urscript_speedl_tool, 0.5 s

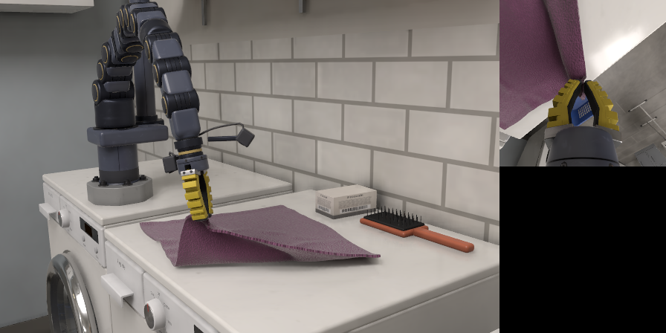R -83 240 838, 17 98 -14, -23 -10 -97, 3. Camera 353, 0 20 98, 100 2 0

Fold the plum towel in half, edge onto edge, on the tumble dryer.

speedl(in_tool([-0.044, -0.086, -0.122, 0.20, -0.17, -1.00]), a=5)
rq_move(239)
